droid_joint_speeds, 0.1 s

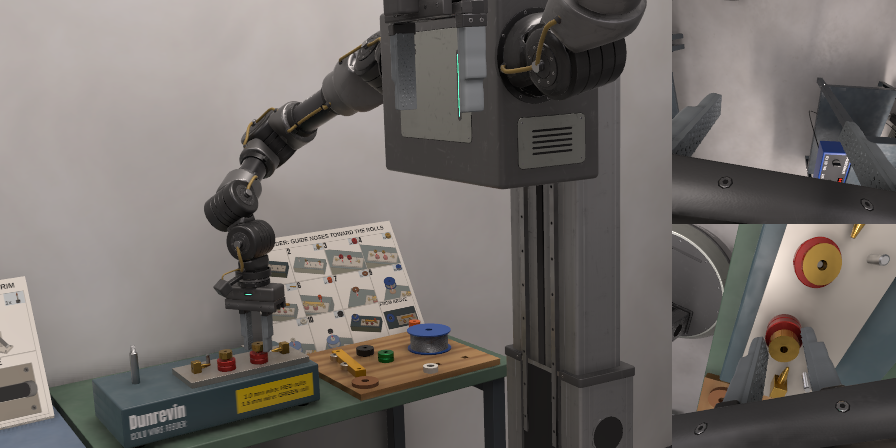R joints 37 65 -77 113 -62 -32 -93, 310 -408 894, 0 0 -100, 65 -76 0, 32. L joints -13 136 17 108 -72 41 127, 411 482 1386, 0 0 -100, 0 100 0, 110. Torso joints 937. Base. Camera 849 1226 1417, -40 -90 -17, -91 41 -5

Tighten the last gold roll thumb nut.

[0.07, 0.03, -0.11, 0.02, 0.08, 0.01, -2.15, 0.71, 0.01, 0.00, 0.00, 0.01, 0.00, 0.00, 0.01, 0.00, 0.000, 0.000, 0.000, 0.00]
